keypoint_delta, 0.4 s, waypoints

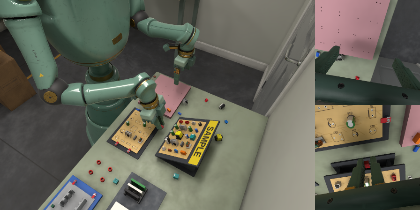R 21 727 472, 30 94 -14, 44 -1 90, 13. L 125 688 726, 0 100 0, 51 0 86, 110. Base. Camera 1585, 1 79 62, 100 -1 0

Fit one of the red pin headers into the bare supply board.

R445500517490505511488504502 L500500500500499500500499500
